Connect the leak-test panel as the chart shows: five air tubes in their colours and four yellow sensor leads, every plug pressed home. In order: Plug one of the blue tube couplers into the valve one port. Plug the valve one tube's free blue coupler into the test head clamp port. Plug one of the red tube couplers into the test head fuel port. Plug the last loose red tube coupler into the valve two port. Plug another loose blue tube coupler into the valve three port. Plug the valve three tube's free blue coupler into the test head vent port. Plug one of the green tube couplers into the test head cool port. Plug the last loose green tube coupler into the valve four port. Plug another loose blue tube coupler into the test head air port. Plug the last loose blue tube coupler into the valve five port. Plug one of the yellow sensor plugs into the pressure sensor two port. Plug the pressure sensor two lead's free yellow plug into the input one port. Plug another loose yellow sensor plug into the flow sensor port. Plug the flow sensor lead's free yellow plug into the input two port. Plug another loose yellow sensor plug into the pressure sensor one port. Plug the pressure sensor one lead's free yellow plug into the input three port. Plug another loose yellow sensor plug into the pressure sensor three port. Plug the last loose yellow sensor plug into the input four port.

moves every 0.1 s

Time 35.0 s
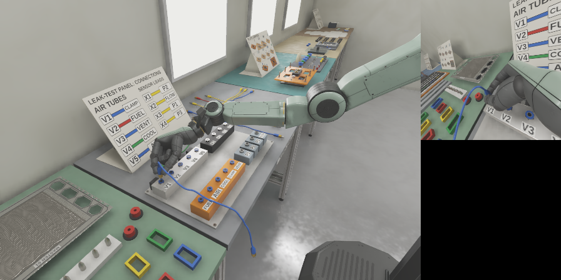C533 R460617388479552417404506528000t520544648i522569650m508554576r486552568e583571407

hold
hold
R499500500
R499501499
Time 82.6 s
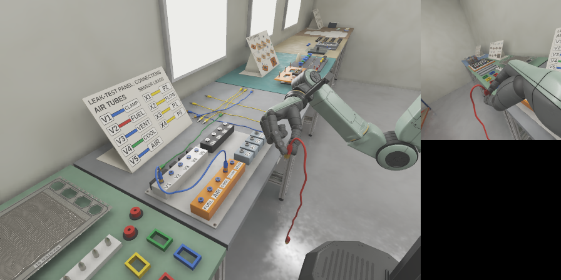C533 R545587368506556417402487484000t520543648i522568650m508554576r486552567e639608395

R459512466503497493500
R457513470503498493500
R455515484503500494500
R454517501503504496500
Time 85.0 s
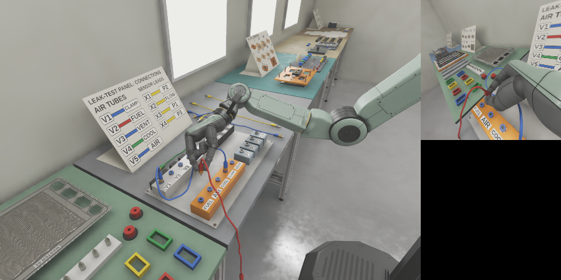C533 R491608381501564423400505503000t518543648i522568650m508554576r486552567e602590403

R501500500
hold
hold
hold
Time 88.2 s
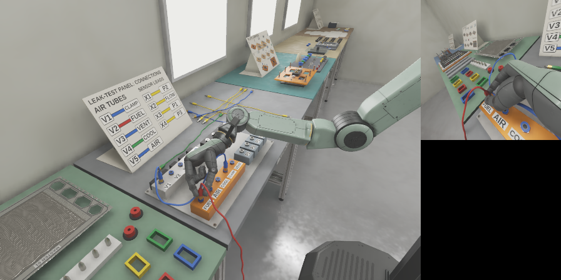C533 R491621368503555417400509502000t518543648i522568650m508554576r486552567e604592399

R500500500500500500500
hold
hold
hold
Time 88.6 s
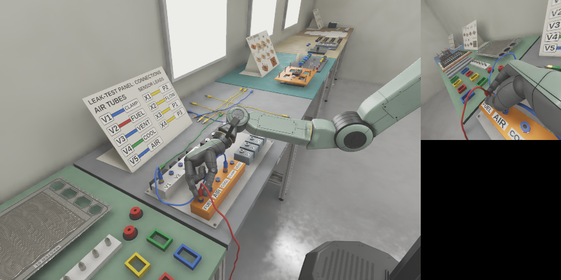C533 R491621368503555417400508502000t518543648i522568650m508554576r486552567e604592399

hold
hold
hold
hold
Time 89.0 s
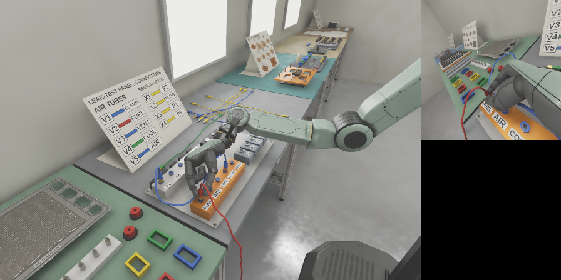C533 R491621368503555417400508502000t518543648i522568650m508554576r486552567e604592399

hold
hold
hold
hold
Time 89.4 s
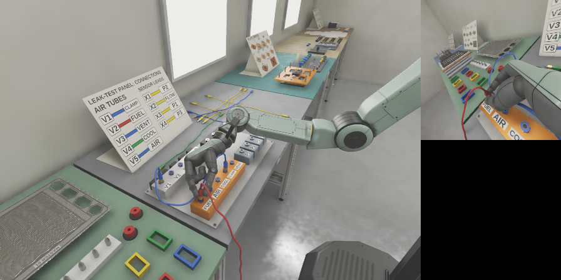C533 R491621368503555417400508502000t518543648i522568650m508554576r486552567e604592399

R500503500500500499500
R500507500
R501509500
R501511499
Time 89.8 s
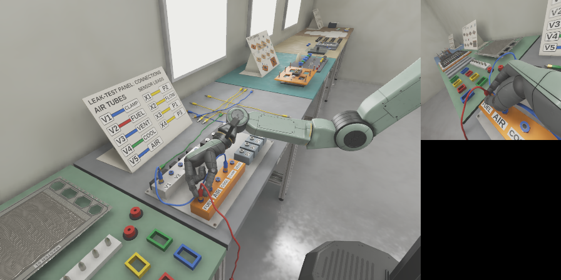C533 R491621368503555417400509502000t519543648i522568650m508554576r486552567e604592399

R501511499
hold
hold
R501504499
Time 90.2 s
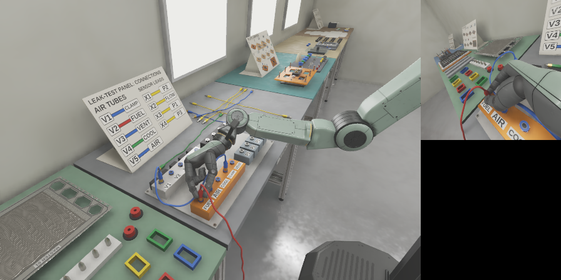C533 R491622368503555417400509502000t519543648i522568650m508554576r486552567e604592399

R501502499
R501499499
R501497499
hold
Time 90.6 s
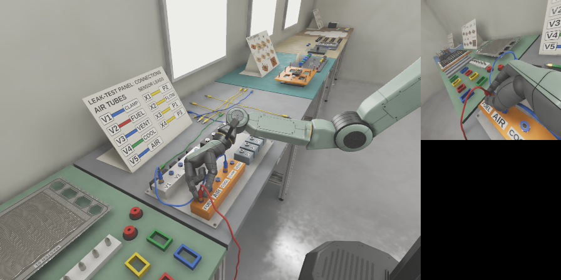C533 R491622368503555417400509502000t518543648i522568650m508554576r486552567e604592399

hold
hold
hold
hold
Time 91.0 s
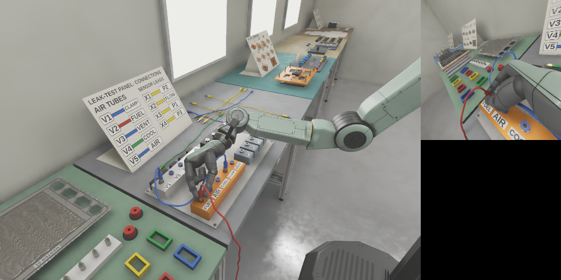C533 R491622368503555417400509502000t517543648i522568650m508554576r486552567e604592399

hold
hold
hold
hold
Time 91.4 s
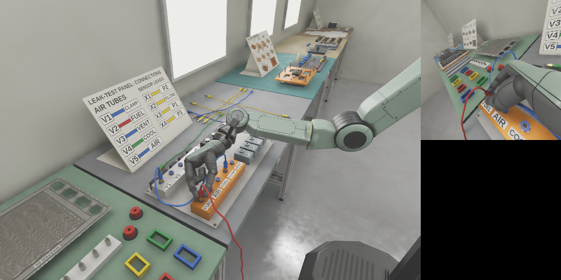C533 R491622368503555417400509502000t517543648i522568650m508554576r486552567e604592399

hold
hold
hold
hold
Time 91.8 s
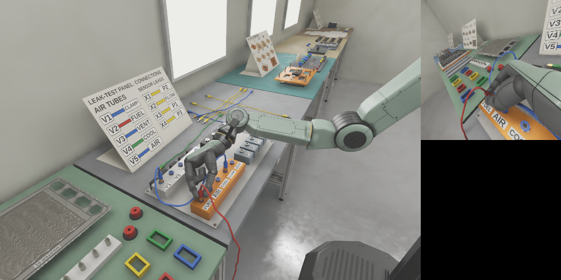C533 R491622368503555417400509502000t517543648i522568650m508554576r486552567e604592399

hold
hold
hold
hold
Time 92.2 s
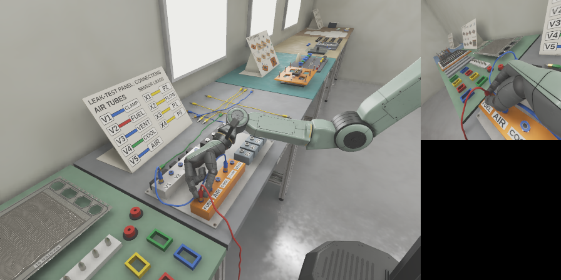C533 R491622368503555417400509502000t517543648i522568650m508554576r486552567e604592399

hold
hold
hold
hold
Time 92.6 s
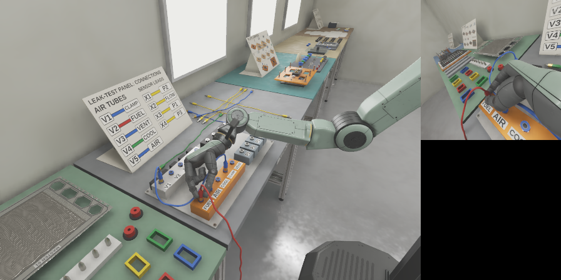C533 R491622368503555417400509502000t517543648i522568650m508554576r486552567e604592399

hold
hold
hold
hold
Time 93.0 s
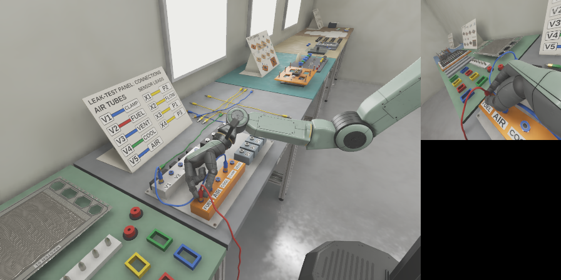C533 R491622368503555417400509502000t517543648i522568650m508554576r486552567e604592399

hold
hold
R501499500
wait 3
Rt505527490i505472488
Rt505523492i505476490m500500502r500499501
Rt504510497i502490496m500497504r500498505
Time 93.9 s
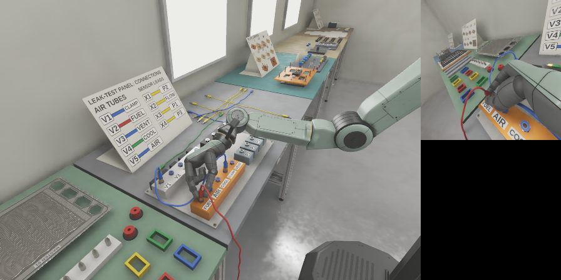C533 R491622368503555417400509502000t517543648i522568650m508554576r486552567e604592399

Rt503496500i500505499m500497509r500495509
Rt502492501i499509500m500499507r500497509
Rt503491501i499510500m500500505r500499507
Rm500500503r500501504
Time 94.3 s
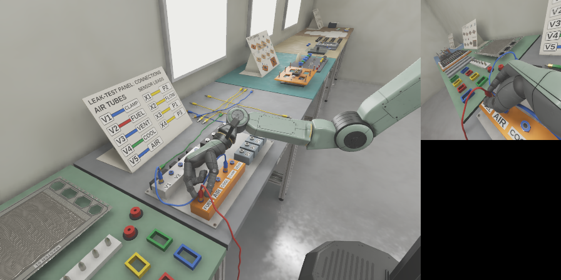C533 R491621368503555417400509502009t519536649i521576650m509551584r487548577e604592399

R500501500t500498500i499502500m499500503
Rm499500503
Ri500499500
Rm500501502
hold
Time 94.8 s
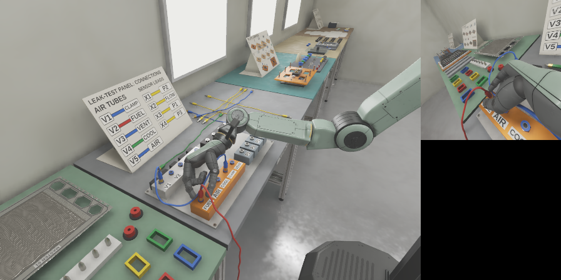C533 R491622368503555417400509502012t520534649i521579650m508551588r487549579e604592399

hold
R500496505m500501501
R499489513
R500479519501501501500
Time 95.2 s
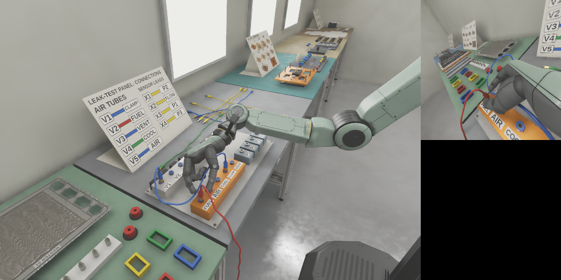C533 R491618372503556417400509503012t520534649i521578650m508552590r487549579e604592400

R502471521501503501500
R505466513500505501500t500497500i500503500
R509463502500508503500
R513463495501509503500
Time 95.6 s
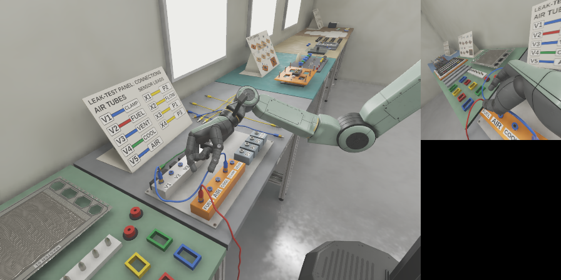C533 R494603376492557418401506513016t519532649i521581650m508553590r487549579e608594400

R517464490501510503500i499501500
R520465487502511503500
R524471484502511502500
R533486476503510501500
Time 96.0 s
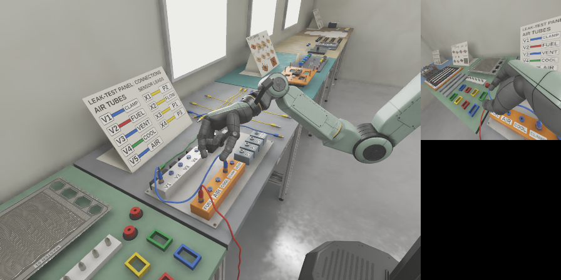C533 R503589370476559423405501530017t519531649i520581650m508553590r487549579e618601395

R542501469505509500500
R545509465505508498500
R544513465504508498500
R543516467504507498500
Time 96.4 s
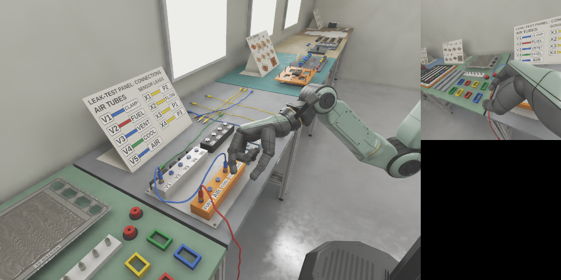C533 R522594355467565432410500543017t519531649i520581650m508553590r487549579e638608386

R542519468505507497500
R538527471506508496500
R531536477506508496500
R520545485506507496500
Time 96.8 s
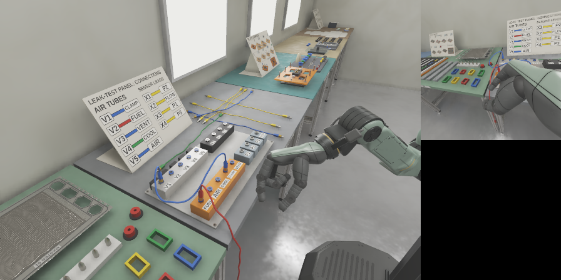C533 R536607344463573443416500555017t519531649i520581650m508553590r487549579e656610384

R510551493506507496500
R503553498505507496500
R501553499505506496500
R501554500505506495500
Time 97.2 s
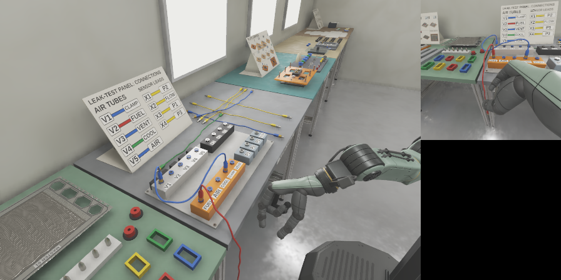C533 R538629343462579452422501562017t519531649i520581650m508553590r487549579e662610386

R500554501505507495500
R499553501505507496500
R497553502505506496500
R495554504504505496500
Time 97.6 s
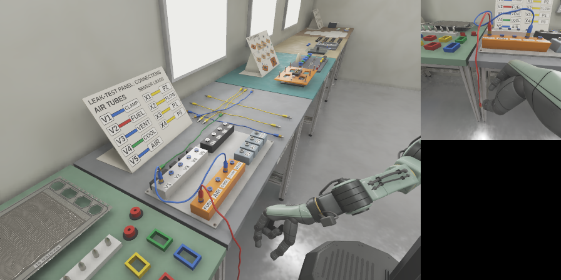C533 R537656345464585462429501571017t519531649i520581650m508553590r487549579e660610385

R493553506502503497500
R491551508501502498500
R490550510500502498500
R489546510
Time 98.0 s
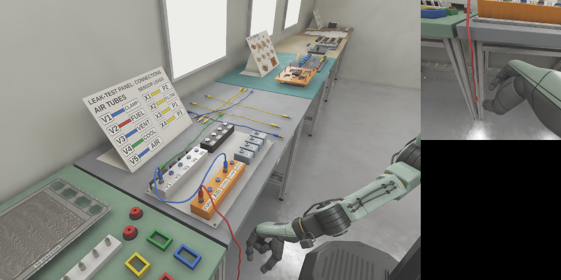C533 R533680348466587464431503573017t519531649i520581650m508553590r487549579e654610383

R490540509500501499500
R493528507
R496516505
R498507503
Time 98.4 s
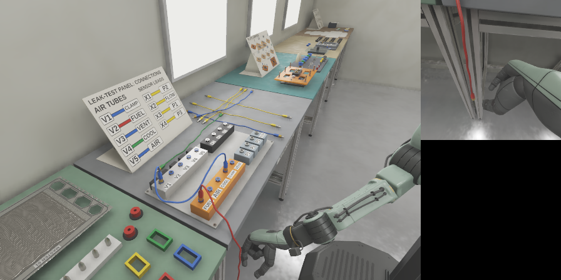C533 R530691351466587464432504573017t519531649i520581650m508553590r487549579e648609381

hold
hold
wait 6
R500499500
Re503505501
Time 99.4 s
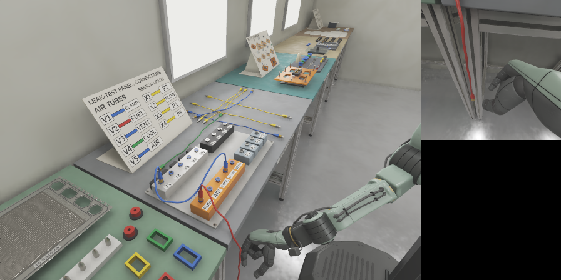C533 R530691351466587464432503573017t519531649i520581650m508553590r487549579e647609380

Re505511502
Re506515502
Re506517502
Re506518502
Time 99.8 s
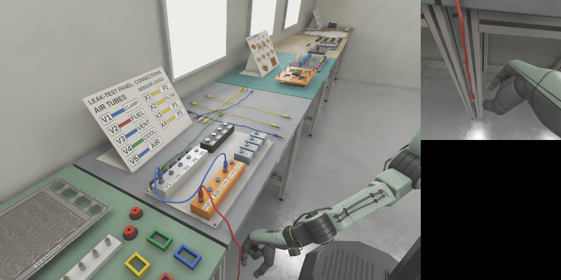C533 R530690351466587464432503573017t519531649i520581650m508553590r487549579e649615381

Re505517502
Re504514502
R500500500e502511501
R500501500e501506501
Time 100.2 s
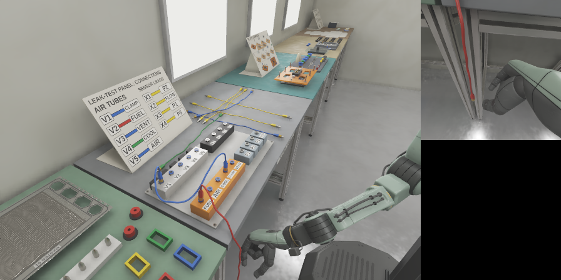C533 R530690351466587464432503573017t519531649i520581650m508553590r487549579e651622382

hold
hold
hold
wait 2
R499504497499504501500
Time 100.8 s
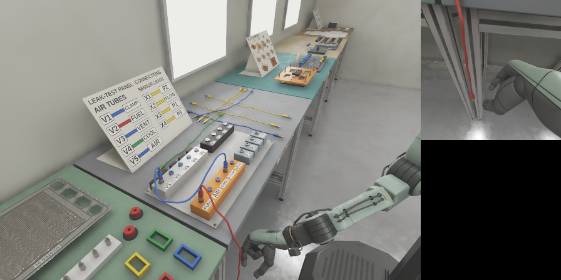C533 R530691351466587464432503573017t519531649i520581650m508553590r487549579e651622382

R498508493499509503500
R498511491499512504500
R498513489499514504500
R498513489500514504500
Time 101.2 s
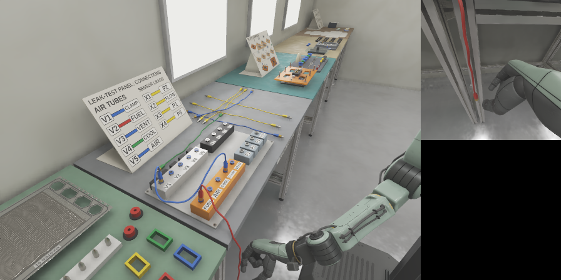C533 R529696347454584471448501585017t519531649i520581650m508553590r487549579e646621378

R496512489500514505500
R490514489500511504500
R485514489500506502500
R485512491
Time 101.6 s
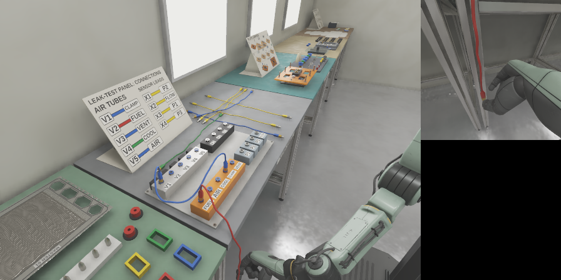C533 R523702343446581478460498592017t519531649i520581650m508553590r487549579e635618369

R488510494
R492507497
R495504499
hold
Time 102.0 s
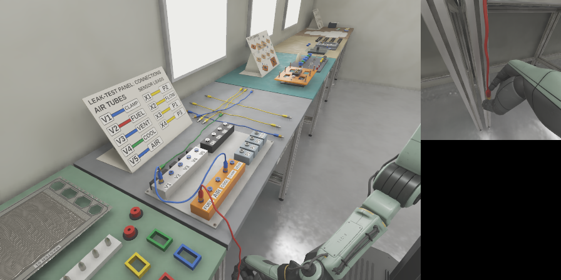C533 R520705341446582478460498592017t519531649i520581650m508553590r487549579e628615365

hold
Rt500502500i500498500
Rt500506500i501495500
Ri501495500
Rt500505500i501495500
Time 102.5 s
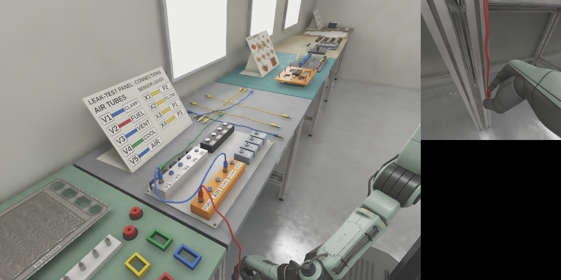C533 R520705341447582478460499592010t520536649i521577650m508553590r487549579e628615365

Rt500505500i500495500
Rt500504500i500495500
Rt500505500i500495500
Rt500505500i501495500
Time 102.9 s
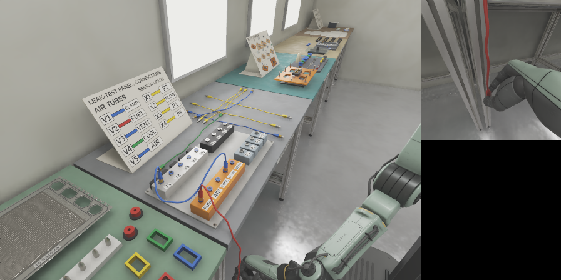C533 R520705341447582478460499592003t520541649i521572650m508553590r487549579e628615365

Rt500502500
Rt501509497i502490497m500500498r500500499
Rt502519493i503480492m500499496r500500496
Rt503528489i504473488
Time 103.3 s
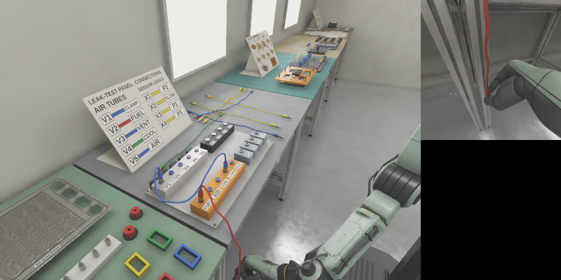C533 R520705341447582478460499592000t519542649i522569650m508553588r487549578e628615365

Rm500500496r500500496
Rt504527489i503474488m500500496r500500497
Rt506525490i498473488m500500496r500500497
Rt509524490i498473487m500500496r500501497
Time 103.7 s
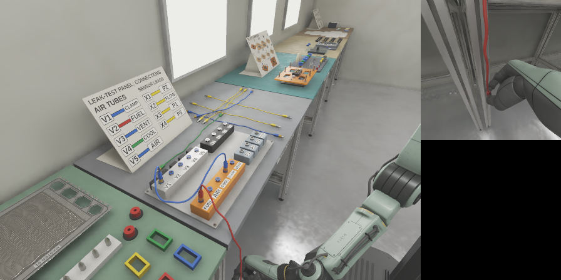C533 R520705341447582478460499592000t514546647i525569650m508552583r487549573e628615365

Rt512525491i502473488m500500496r500501497
hold
Rt512526490i504473488m500500497r500501497
hold
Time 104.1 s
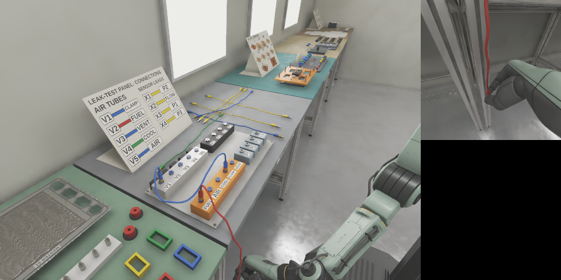C533 R520705341447582478460499592000t518543649i522569650m508552579r487550570e628615365

R500496500t507528489i505474489m500501498r500501498
R501483499499502502500
R503469498498503504500
R505460498497502504500t505527489m500501499r500501499
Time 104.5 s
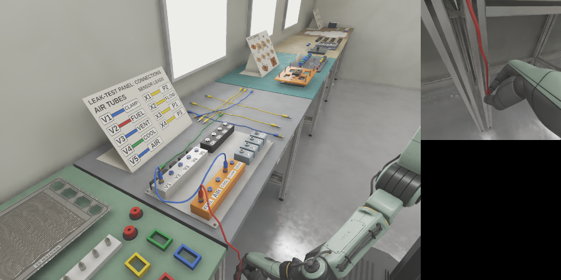C533 R520699341445580478461499592000t521543649i521569650m508553577r486551568e632617368

R504455498497502505500
R504451498498503506500
R504449498497504506500
R504447498497504507500
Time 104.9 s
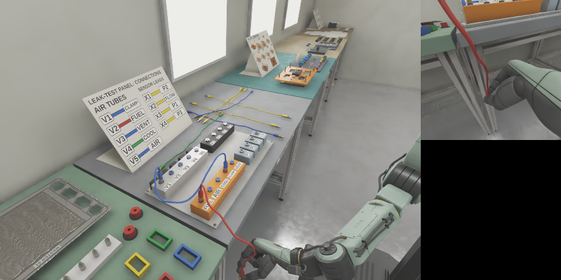C533 R522676340437574477466500594000t520543649i521569650m508554576r486552567e641620372

R504447498498503507500
R505447497498503506500
R504446496497504507500
R504446497497504507500
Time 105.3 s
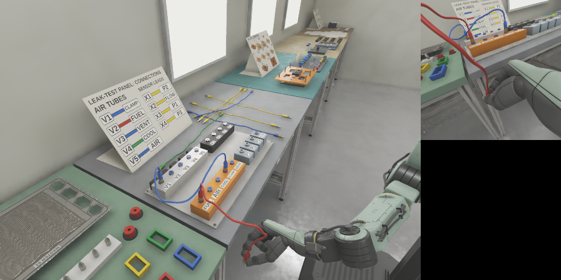C533 R524654339430568478470500595000t520543649i522569650m508554576r486552567e645621374

R504446497498503507500
R501446499498503506500
R498446503498503505500
R493447506499502504500
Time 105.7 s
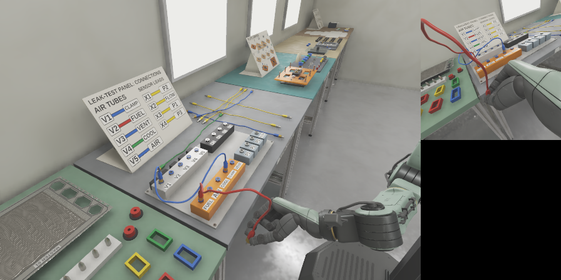C533 R525627338422560479475501597000t520543649i522569650m508554576r486552567e644620372

R490448510
R487449513500501502500
R484450514
R483450516
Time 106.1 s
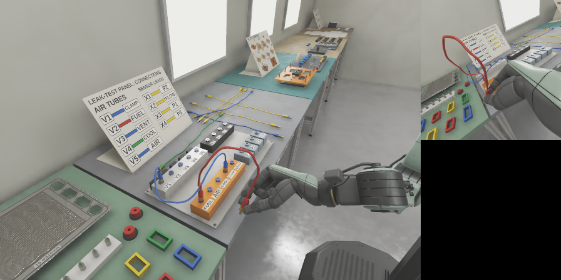C533 R520607343421558480476501597000t520543649i522569650m508554576r486552567e636618368

R484450516
R483452517500500500500
R481455520
R476461526
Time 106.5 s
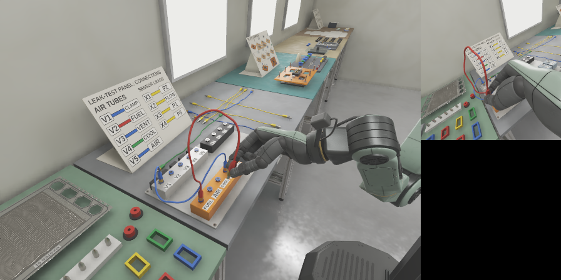C533 R513585351421558480476501597000t520543649i522569650m508554576r486552567e622612364

R471469532
R468482538
R466493541
R466503541
